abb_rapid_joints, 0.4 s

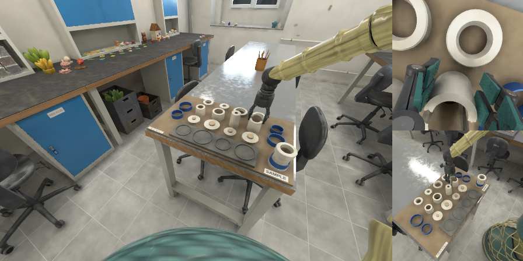R joints 140 27 14 97 -38 -52 47, 779 -331 923, 0 0 -100, -46 -89 0, 63. Torso joints 546. Base. Camera 135 1 1401, 74 1 -67, 2 -100 0
MoveAbsJ [139.7,26.7,14.4,96.7,-38.5,-52.0,47.3], vmax, fine, tool0;
g_MoveTo 63.2;
Set_torso [545.5];
Set_base [0.0,0.0,0.0];

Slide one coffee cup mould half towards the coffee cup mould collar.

MoveAbsJ [139.5,26.7,14.4,96.5,-38.6,-51.8,47.3], vmax, fine, tool0;
g_MoveTo 53.6;
Set_base [-0.1,0.0,0.0];
